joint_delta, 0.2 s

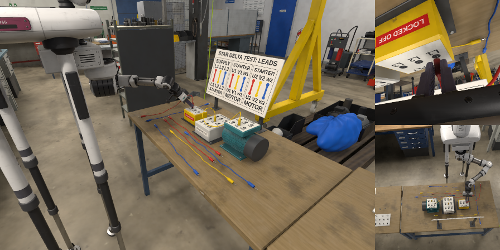R joints -76 78 96 129 -45 -64 -49, 752 42 108, 67 -10 -74, 18 98 3, 11. Torso joints 682. Base. Camera 57 -961 610, 49 73 -47, 83 -56 -1

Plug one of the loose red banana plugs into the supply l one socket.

R505494510491505501502489 B500500500
